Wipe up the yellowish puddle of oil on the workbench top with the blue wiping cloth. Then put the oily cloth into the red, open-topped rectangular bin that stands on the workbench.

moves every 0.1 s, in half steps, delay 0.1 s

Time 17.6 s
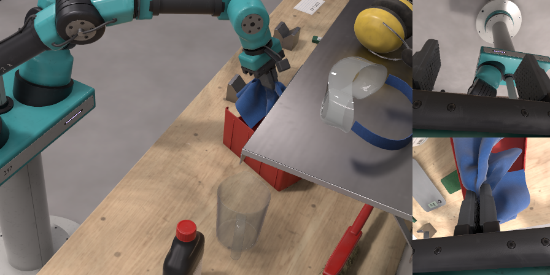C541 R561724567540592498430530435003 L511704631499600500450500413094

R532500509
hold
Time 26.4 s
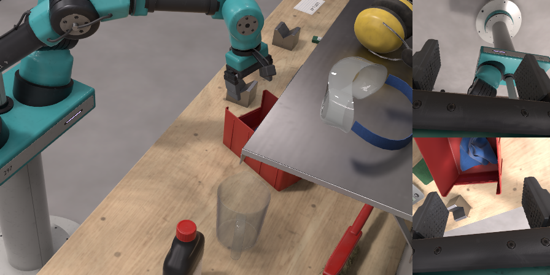C541 R547729569521598499424516437094 L511704631499600500450500413094

hold
hold
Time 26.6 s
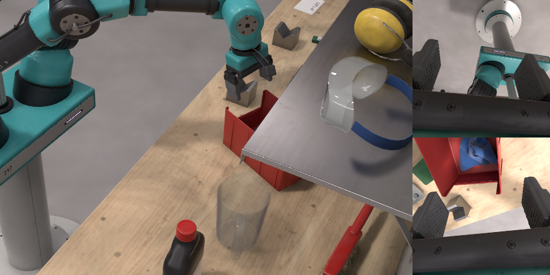C541 R547729569521598499424516437094 L511704631499600500450500413094

done
